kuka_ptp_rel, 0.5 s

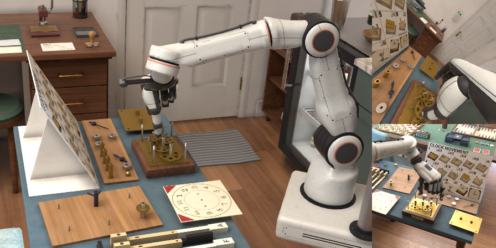R joints -28 14 91 -72 99 63, 599 116 124, -7 -13 -99, 52 -85 7, 68, tips 21 8 177, 21 131 178, 8 62 105, -14 57 94, -30 55 85. Torso joints 345. Base. Camera 71 1614 913, 25 -86 -45, -95 -31 7

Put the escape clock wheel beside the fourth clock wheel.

PTP_REL {A1 -11.00, A2 -2.16, A3 1.06, A4 1.29, A5 -2.80, A6 0.65}
GRIP(40.7)
SET_thumb({thumb_x -0.1, thumb_y 13.8, thumb_z -12.3})
SET_index({index_x -0.1, index_y -18.7, index_z -4.9})
